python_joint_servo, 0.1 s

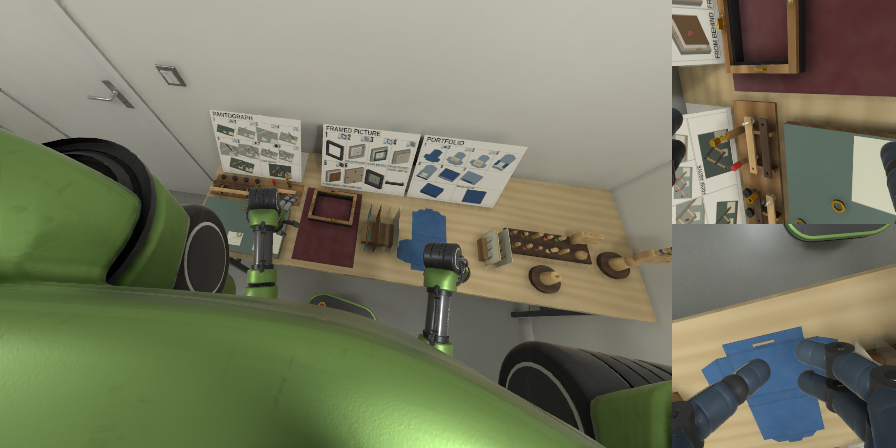R joints -9 -22 124 -41 -100 -89, 336 -255 227, 8 1 -100, -2 100 0, 17, tips 0 -18 145, 12 16 146, -12 16 146. L joints 21 -18 119 -3 -108 -22, 385 313 210, 53 -1 -85, -85 1 -53, 126, tips 0 75 145, 12 -74 147, -12 -74 147. Torso joints 818. Base. Camera 87 18 1017, 37 13 -92, 32 -95 0
right.servo_j([-0.149, -0.382, 2.164, -0.712, -1.752, -1.552])
right.gripper.move(0.017)
right.move_thumb(0.000, -0.018, 0.145)
right.move_index(0.012, 0.016, 0.146)
right.move_middle(-0.012, 0.016, 0.146)
left.servo_j([0.364, -0.318, 2.079, -0.050, -1.887, -0.389])
left.gripper.move(0.126)
left.move_thumb(0.000, 0.075, 0.145)
left.move_index(0.012, -0.074, 0.147)
left.move_middle(-0.012, -0.074, 0.147)
torso.move(0.818)
base.move(0.000, 0.000, 0.000)

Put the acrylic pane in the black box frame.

right.servo_j([-0.157, -0.372, 2.156, -0.715, -1.761, -1.548])
left.servo_j([0.368, -0.308, 2.067, -0.050, -1.888, -0.394])
base.move(0.012, 0.011, 0.014)
